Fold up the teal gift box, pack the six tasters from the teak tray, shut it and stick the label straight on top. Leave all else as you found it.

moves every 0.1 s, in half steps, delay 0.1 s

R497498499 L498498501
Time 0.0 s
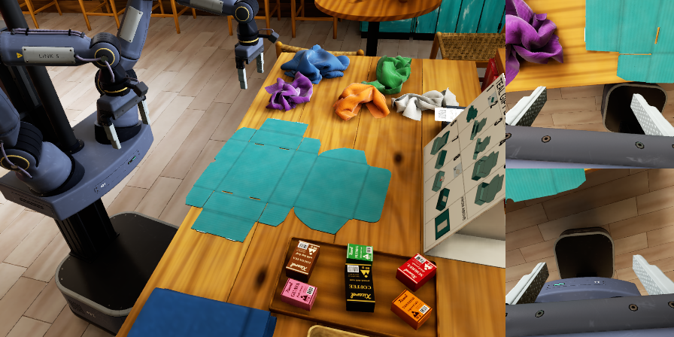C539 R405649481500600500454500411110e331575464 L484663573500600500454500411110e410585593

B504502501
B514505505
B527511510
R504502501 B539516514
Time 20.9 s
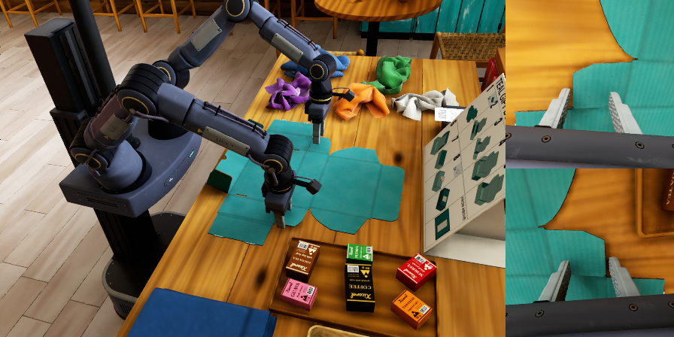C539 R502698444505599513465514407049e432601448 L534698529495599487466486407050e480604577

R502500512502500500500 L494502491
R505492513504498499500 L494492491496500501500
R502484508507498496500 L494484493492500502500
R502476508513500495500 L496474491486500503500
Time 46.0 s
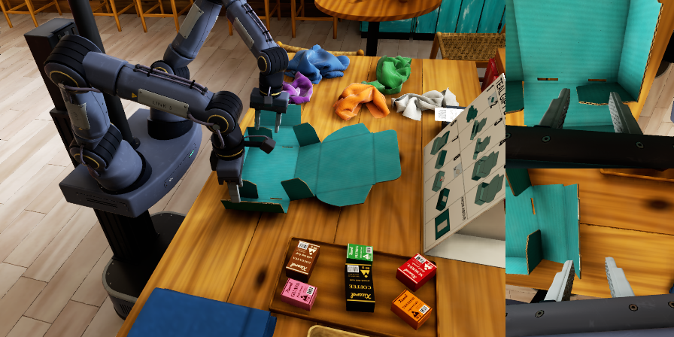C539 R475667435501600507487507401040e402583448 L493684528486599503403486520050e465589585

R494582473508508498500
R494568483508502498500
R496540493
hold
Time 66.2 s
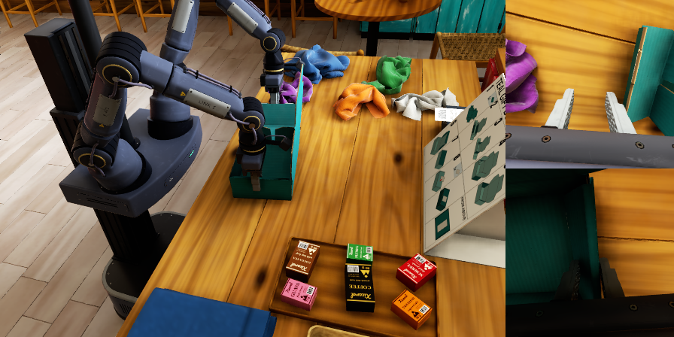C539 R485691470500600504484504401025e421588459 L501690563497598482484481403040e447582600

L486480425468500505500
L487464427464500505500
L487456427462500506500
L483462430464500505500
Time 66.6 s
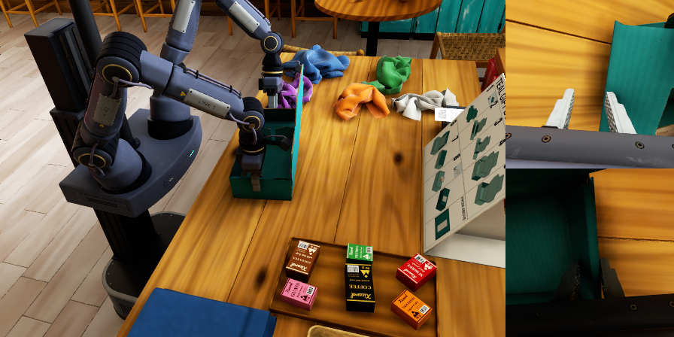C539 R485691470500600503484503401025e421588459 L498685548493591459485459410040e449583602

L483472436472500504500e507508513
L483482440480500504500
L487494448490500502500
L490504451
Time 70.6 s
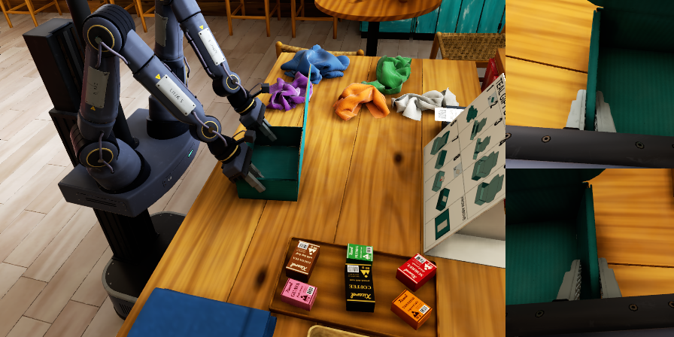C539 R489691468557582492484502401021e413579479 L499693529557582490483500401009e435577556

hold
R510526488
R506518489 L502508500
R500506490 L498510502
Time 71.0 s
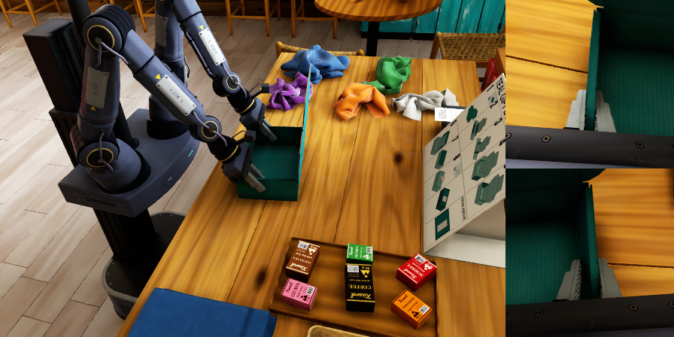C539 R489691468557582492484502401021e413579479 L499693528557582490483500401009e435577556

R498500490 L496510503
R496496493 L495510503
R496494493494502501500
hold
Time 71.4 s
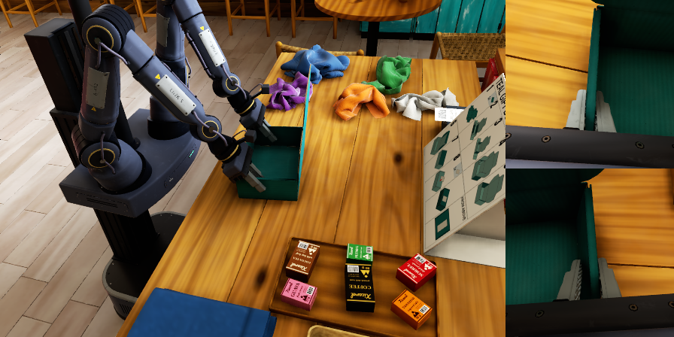C539 R489690468557582492484502401021e411578479 L499694528557581490483500401009e435577556

hold
L496506503500498502496
hold
hold
R498502490510500498500
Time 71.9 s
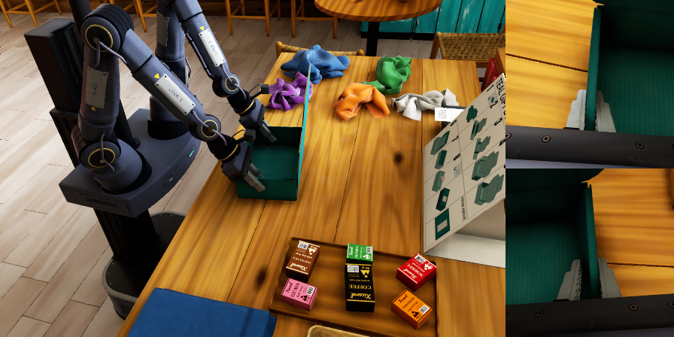C539 R489690468557582492484501401020e411578479 L499694528557582490483499401009e436577557

R497502486522500497500
R497500484526500497491
R497498484522502495491 L499506504
R499498486514502497492
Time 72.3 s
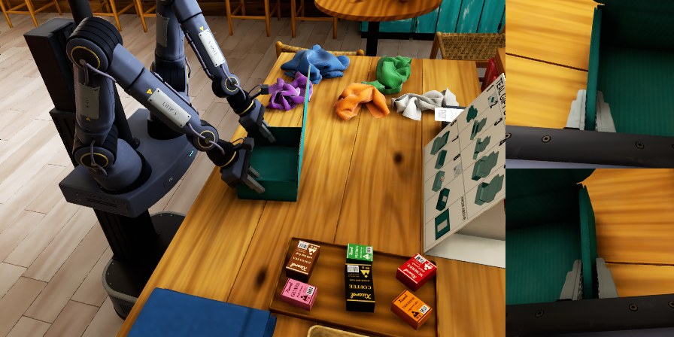C539 R489691467559581505485517403016e408580462 L499694528557582491484500401009e435577556

R499498488502502500500
R499500496492502502500
R498500500482502504500
R499502504477502505500
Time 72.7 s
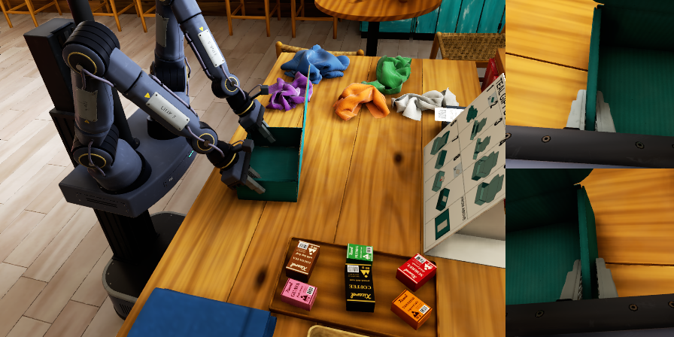C539 R489690466559581504484516403015e407581459 L498694528557582491484500401009e435577556

R499504506473500506500
R499504506476500503500 L502506508500500500500
hold
hold
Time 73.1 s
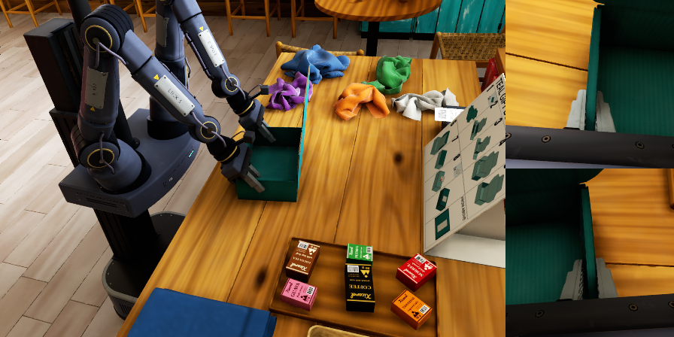C539 R489690467557582491483501401015e411578479 L499694528557582491484500401009e435577556

hold
R500504502486500503500 L499508504
R500504502477500505500 L496510503
R500504500471500506500
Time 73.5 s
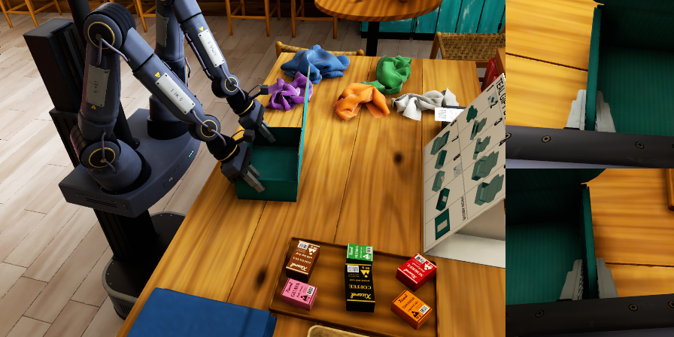C539 R489690467557581488483498401016e412578482 L499694528557582491484500401009e435577556

R500504500469500507500
R500502500483500506500
R500500502498500502500
R500502502510500500500
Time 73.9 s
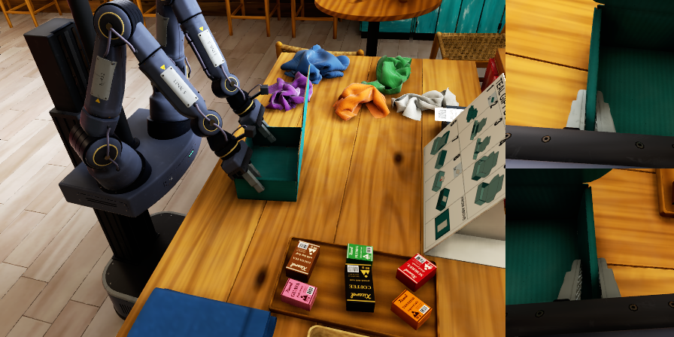C539 R489690467556581481484488402017e413580495 L499694528557582490484500401009e435577556

R503500504512500499500
R503500505510500500500
R503500504508500500500
R501500504
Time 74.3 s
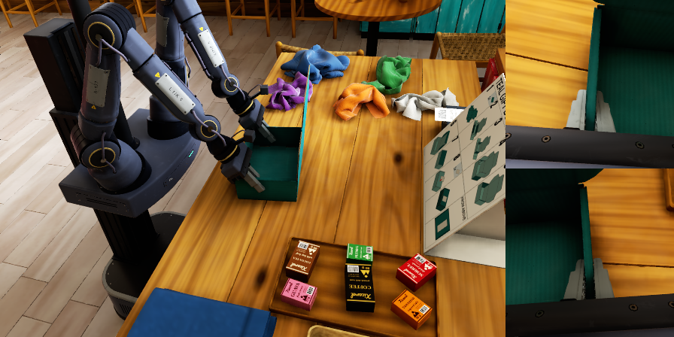C539 R489690466557582490484499401009e412578482 L499694528557581491484500401009e435577556

R501500504500500500500
hold
hold
hold
hold
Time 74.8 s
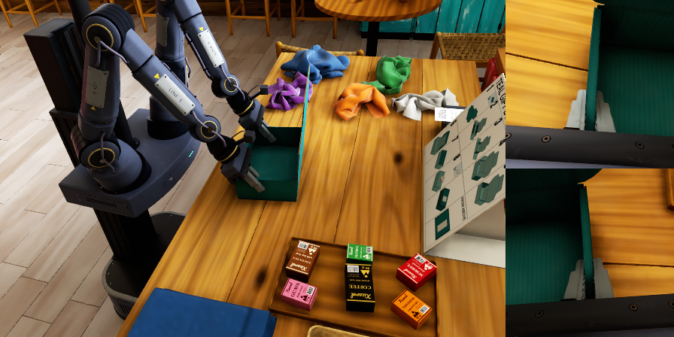C539 R489690466556582490483500401009e411578480 L499694528557581491484500401009e435577556

R505504503 L496510501
R510512500 L496514501
R516520499
R524526497
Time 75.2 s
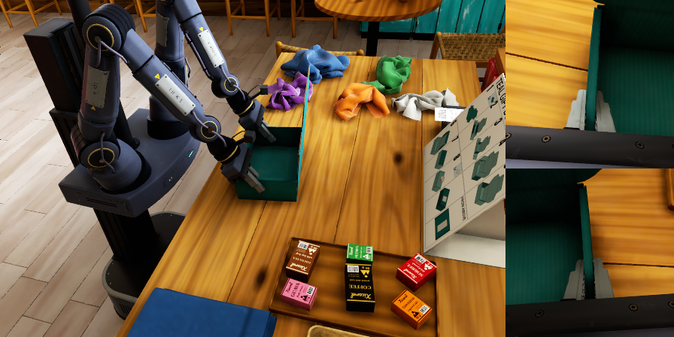C539 R489691466556582490484499401010e412578480 L499694528557581491484500401009e436577556

R526530497 L496512499500502502509
R522534495 L495508497
R516530497500502500503 L496504499
R512528498 L498502498
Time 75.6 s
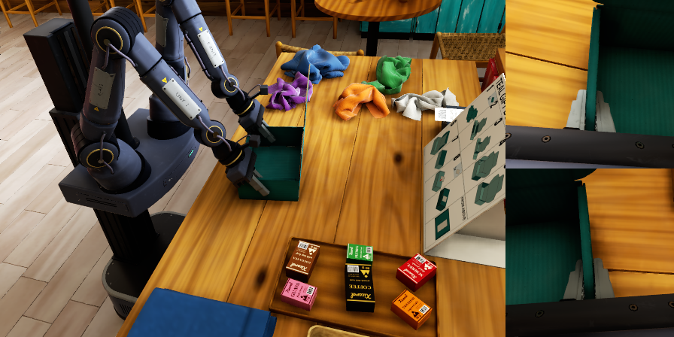C539 R492694466557582491484500401010e417581480 L498694528558581492485500401009e435577555

R506526499
R506528499500502498496
R506528499 L504500499
R506528499 L510502498
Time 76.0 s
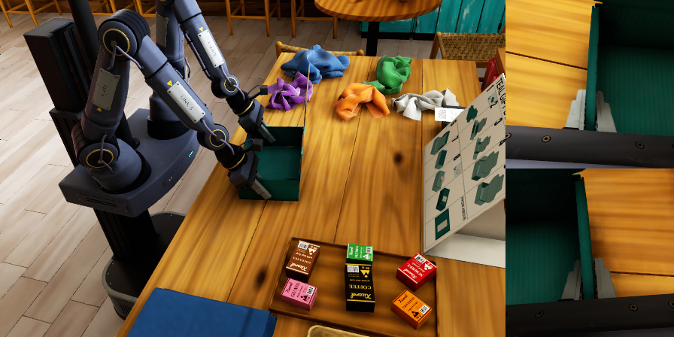C539 R493697466556583491484500401013e419582480 L498694528557582491484500401010e436577556

R506528499499502496505 L518504496
R506526499499502494507 L522508495
L520512496
R506526501499498494500 L516516497
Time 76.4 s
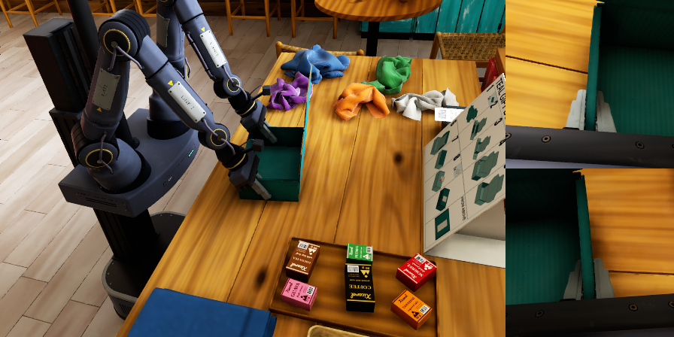C539 R492697466554583490482500402010e420582480 L500695528557582491483500401009e437578555

L512520498
L511524496
L511526496
L513528495
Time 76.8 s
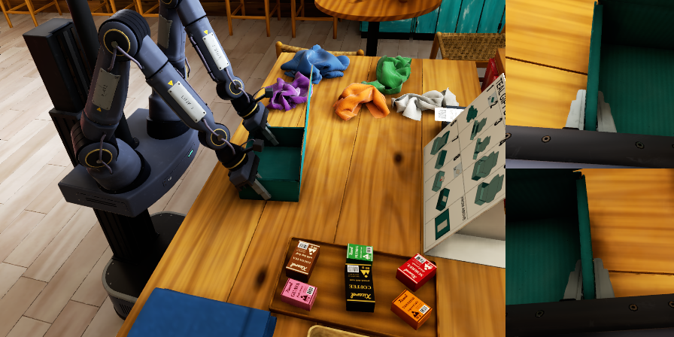C539 R492697466554583490483499402010e420583480 L501697528555583490483500401010e439579553

L513530495
R506504499500500500500 L506502499500500500500
Le501498504
L506502499
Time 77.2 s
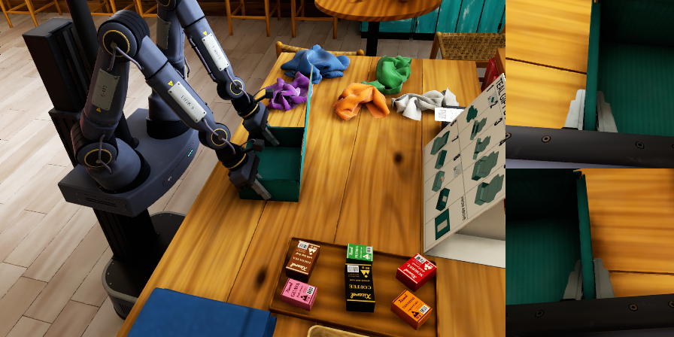C539 R492697466553584490482500402010e419582478 L501697528554584490481501402011e437579551

hold
hold
R502504500500500498526 L505504497501502496526
hold
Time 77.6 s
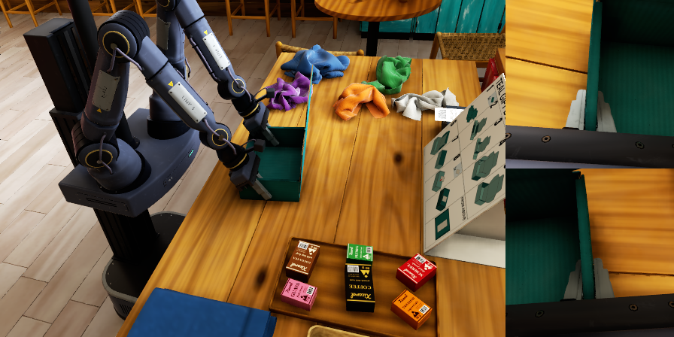C539 R493697465553584490483500402010e420582479 L501697528553584490483500402010e437579551

hold
hold
hold
hold
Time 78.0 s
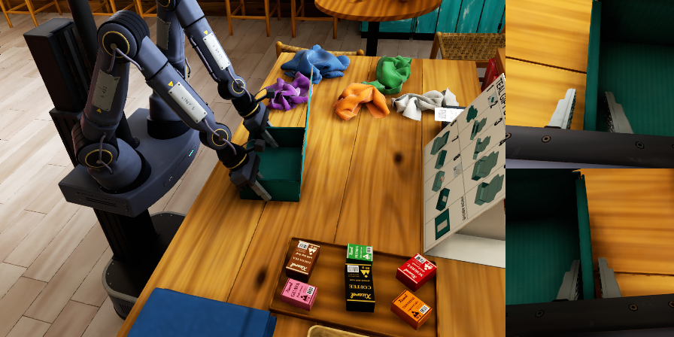C539 R493697465553584491483500402028e420582478 L501697527553584490482500402036e437579551

hold
hold
R502502500 L506500501
R502494500e508492517 L506492501e516492509
R502478500e508476517 L506476499e516476509
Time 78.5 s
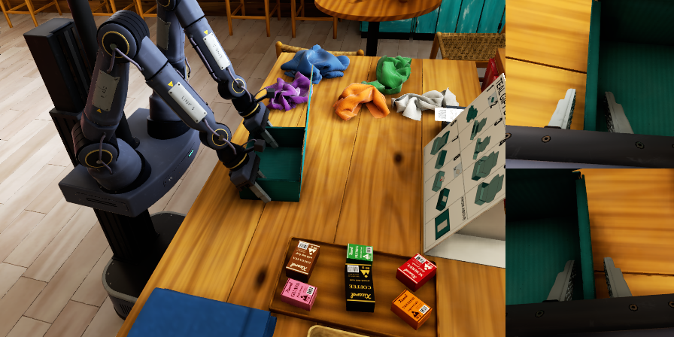C539 R493697465553584491483500401036e419582478 L501697527553584490482500402036e437579551

R502458502e502460512 L506456499e508460509
R498444500e494452501 L502440500e491450506
R498446500e496454499 L498442498e490452502
R498452500e500456500 L498450498e496456499
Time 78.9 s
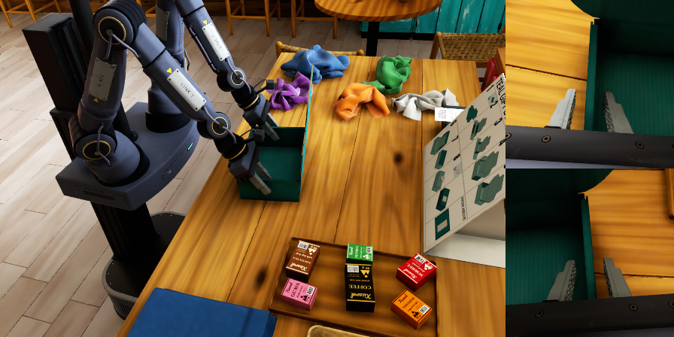C539 R493688465554584490483500402036e419575479 L502688527555583490482500402036e437572552

R500458500e505458503 L500454500e502456498
R500460500e505460503 L500458500e504458499
R498456500e502458502 L500456500e500458500
R498462500e505460505 L498460500e506460499
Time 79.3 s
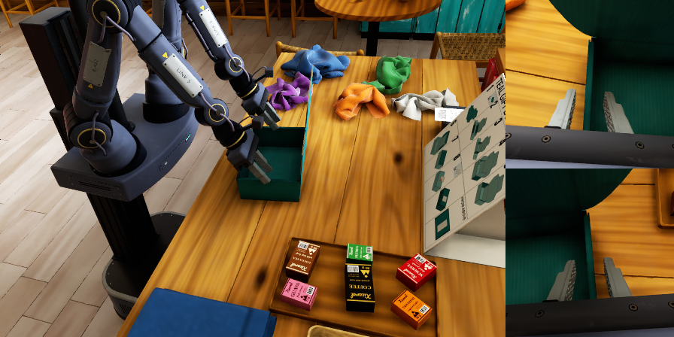C539 R493679465554584490483500402036e419565479 L502679527555583490482500402036e437562552

R498474500e515470511 L498474500e518468500
Re514486509
hold
hold
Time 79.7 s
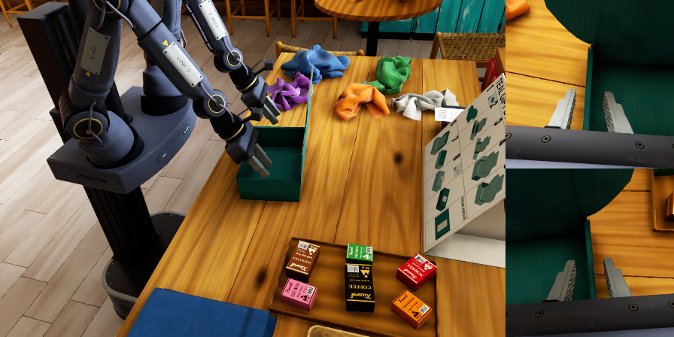C539 R493674465554584490483500402036e420559480 L502674527555583490482500402036e439556552

hold
hold
R504498479497490505503 L498482527501500504500e484488520
R511494453494482509506 L497466552502502508504e486476570
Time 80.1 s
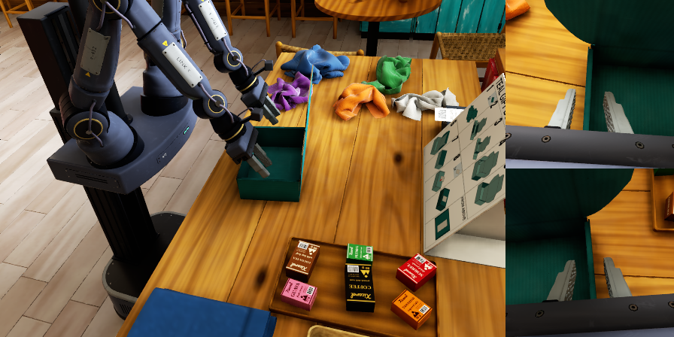C539 R493674465554584491484499401036e420559480 L502674528555583490482501402036e439556552

R517488437494478509500e475522354 L497458562502504510500e506474625
R522488438494474509500 L499458574502506510500e513484650
R521490443494470509504 L499456584504506511500
R517492435494468511500 L499454592505506513505
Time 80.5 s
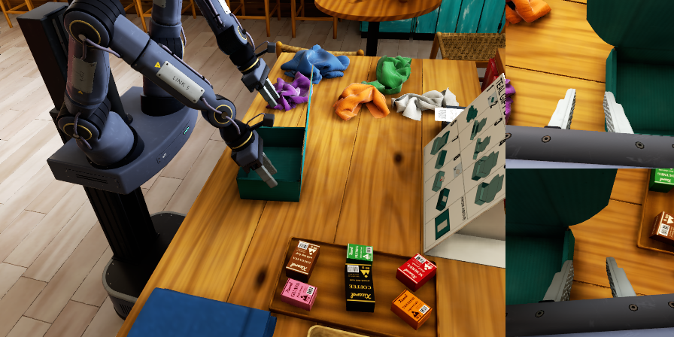C539 R497673453548587495501494400046e416563454 L502665542549587490479500402039e438552574

R513494434494466511504 L496454599505506515500
R512496440494464511500 L497458603505508515497
R511500445492464512504 L498462605505508515500
R511504447492464512500 L500468608505508515500
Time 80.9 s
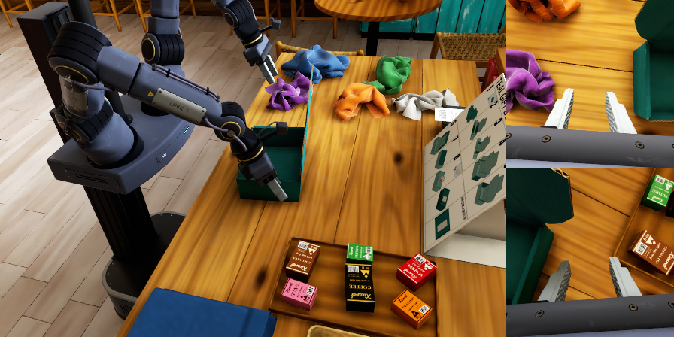C539 R501672440541591502526491404054e412573435 L501656563538592491475501403041e430552599

R508506449494464511503 L501470612505508515508
R505506454496464511500 L499468613505508515500
R502506461496464509504 L498468609505506515500
R500508463496464509500 L499470604505506515500
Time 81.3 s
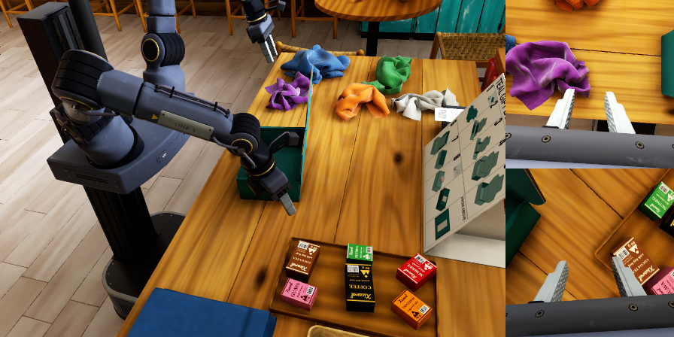C539 R502673429531595509551491415061e413582426 L502649586528596492470500405039e421553607

R501510465498464509504 L502472596505506513500
R503512467499464506500 L502478579504506511500
R503512467499462506503 L501484561504504509500
R504510469499464506500 L500494529503502505504
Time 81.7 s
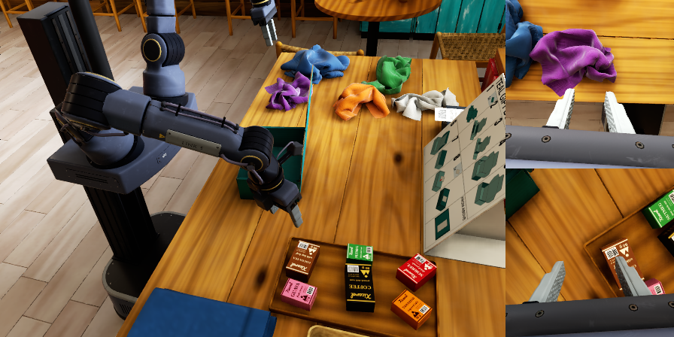C539 R503676421523596515573493432068e416590421 L502644605518598493466500406039e420553607

R501508467501464506504
R501510465503462505500 L498500500
R500508469503466505500
R501506473503472504500 L498498500500500500504
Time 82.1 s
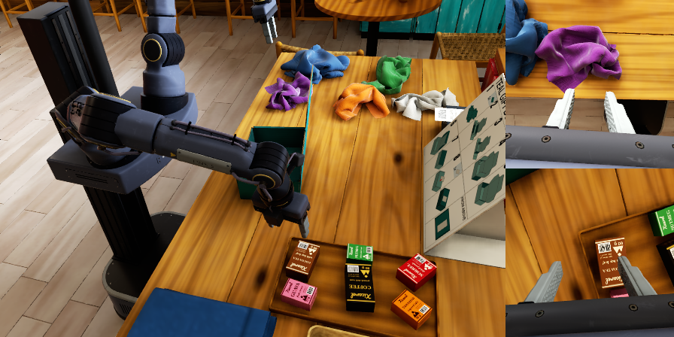C539 R504678414513597521589498454072e421600419 L502644607517598494465500406042e422553606

R500504480502480502500 L498500500500500500497
hold
R498500498500498500505
R498498502
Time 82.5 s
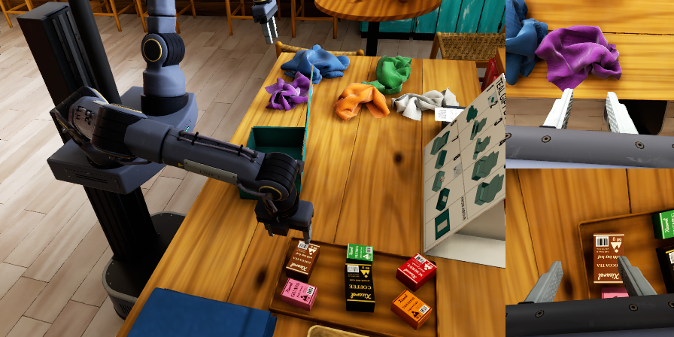C539 R504679411509597524594500465072e425606419 L502644607517598494465500406040e422553606

L498498500
L498498500
R498500500500500500505
R498500500500500500497
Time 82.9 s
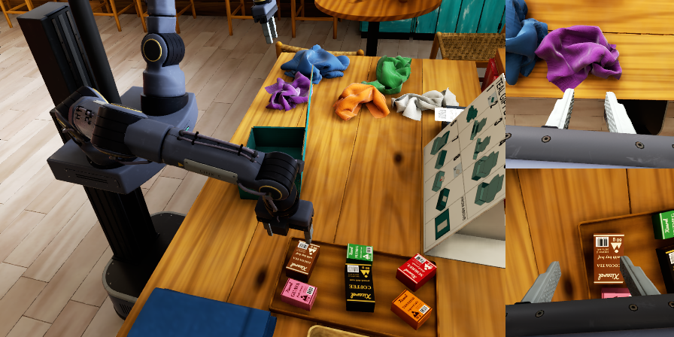C539 R504679411509597524594500465078e425606419 L502644607517598494465500406040e422553606

hold
hold
R498498502500500498507
hold
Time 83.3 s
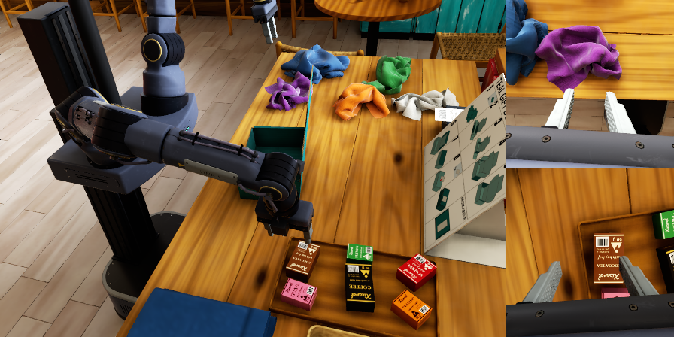C539 R504679411509597524594500465074e425606419 L502644607517598494465500406040e422553606

R498498500500500500500 L496500503
hold
R498498500
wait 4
B501498502
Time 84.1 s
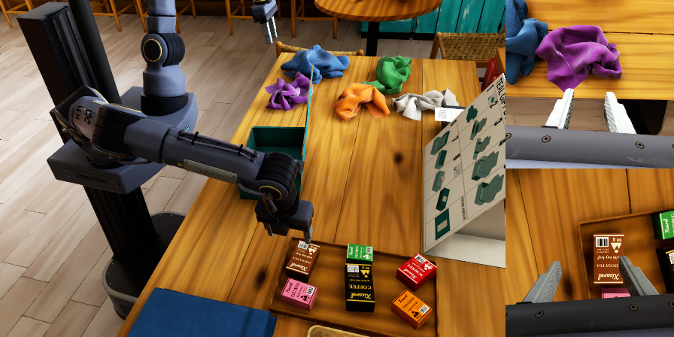C539 R504679411509597524594500465075e425606419 L502644607517598494465500406040e422553606

B505489508
B511476516
B516464524
B521455530
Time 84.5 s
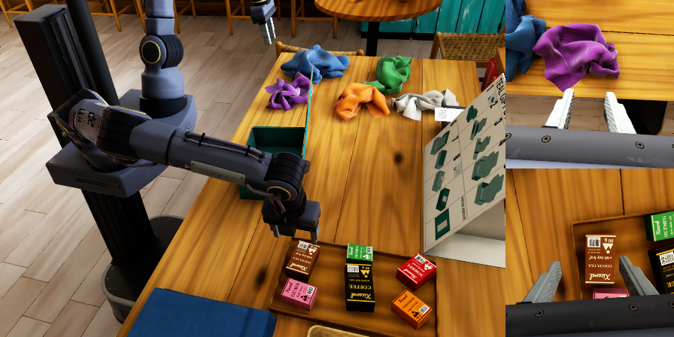C539 R509678408509597524595500468075e428606415 L501644604517598494468500405040e421553602

B525448535
B527444538
B526445538
B525448536
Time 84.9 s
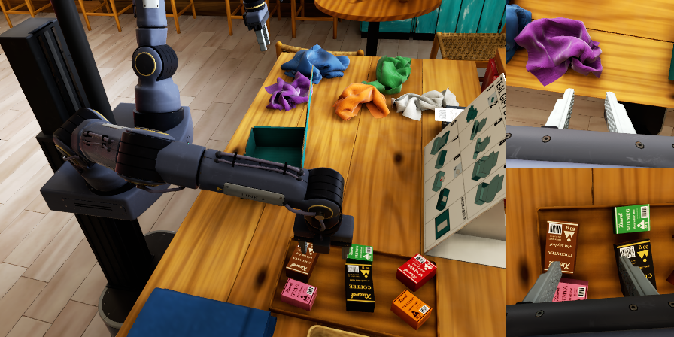C539 R524679397506597525597500478075e442606397 L496644591517598496478500402040e416552582

B522454532
B517465524
B512475517
B505489508
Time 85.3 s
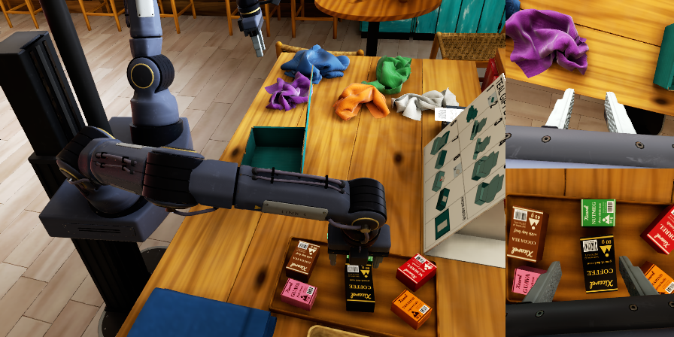C539 R537679390504597526599500486075e457606382 L492644581518598498486500401040e414553564

hold
hold
hold
hold
